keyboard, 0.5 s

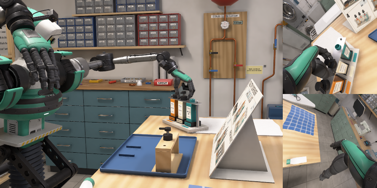R -245 99 823, 0 100 0, 68 0 -73, 96, tips 15 -12 123, 21 106 124, 4 106 125, -13 107 122, -28 104 102. L 201 283 1629, 0 100 0, -95 0 30, 31, tips 15 -24 125, 24 -71 125, 6 -69 126, -10 -40 66, -21 -39 60. Camera 435, 0 16 99, 100 2 0

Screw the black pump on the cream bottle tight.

L> x22 thumb 3 -28 -10 index -2 14 -4 middle -1 14 -6 ring 0 0 -3 little 0 0 -3
